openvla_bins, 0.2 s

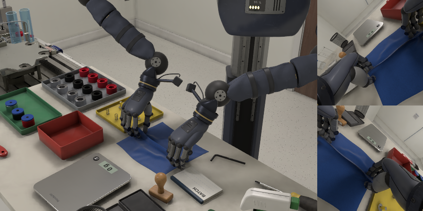R -56 83 1386, 4 88 48, -67 38 -64, 21, tips 15 28 125, 21 63 126, 4 65 125, -13 65 121, -28 67 109. L 64 153 1263, -2 85 53, 85 -27 46, 20, tips 14 -29 125, 21 -63 126, 4 -65 125, -13 -64 122, -28 -68 110. Camera 788, -1 -86 -51

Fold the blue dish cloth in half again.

128 128 128 128 128 128 34 128 129 128 128 125 128 128 126 129 128 126 128 128 125 128 128 128 128 128 128 128 30 128 126 128 128 131 128 128 130 128 128 131 128 128 131 128
